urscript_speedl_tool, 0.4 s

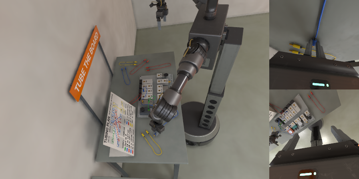R 93 681 1169, 0 100 0, 42 0 91, 110. L -50 1208 519, -18 97 -17, 69 0 -73, 14. Base. Camera 2083, -14 77 62, 98 18 0

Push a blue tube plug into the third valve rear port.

speedl(in_tool([0.000, 0.000, 0.000, 0.00, 0.00, 0.00]), a=5) # right
rq_move(0) # right
speedl(in_tool([0.010, 0.001, -0.003, 0.00, -0.88, 0.00]), a=5) # left
rq_move(223) # left
set_base([0.000, 0.000, 0.000])
